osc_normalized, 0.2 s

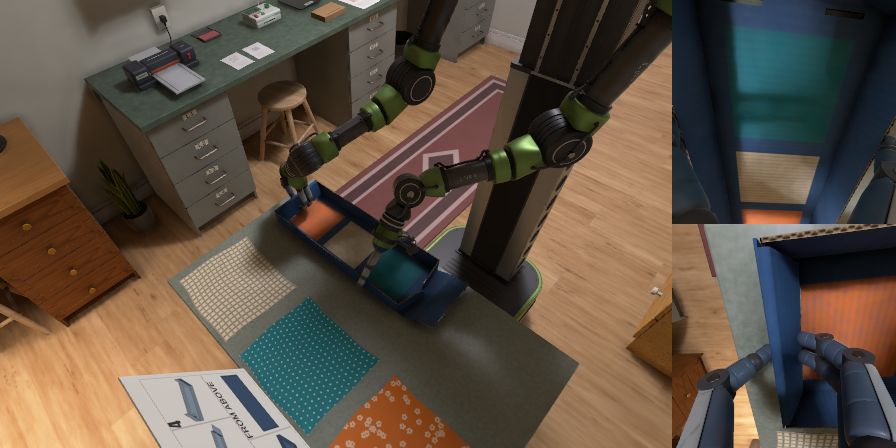R 538 -415 27, 0 -4 -100, -5 100 -4, 22, tips 0 -17 144, 12 22 146, -12 22 146. L 522 -61 30, 2 -1 -100, 100 5 2, 126, tips 0 103 127, 12 -102 128, -12 -104 128. Base. Camera 1009 342 950, -40 -50 -77, -72 69 -7

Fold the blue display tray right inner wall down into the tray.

[-0.002, -0.004, -0.004, 0.069, -0.001, 0.000, 0.90, 0.000, 0.000, 0.000, 0.000, -0.008, 0.006, 0.000, -0.007, 0.004, 0.000, 0.000, 0.000, 0.000, 0.000, 0.000, -1.00, 0.000, 0.000, 0.000, 0.000, -0.003, -0.007, 0.000, 0.000, 0.000, 0.000, 0.000, 0.000]
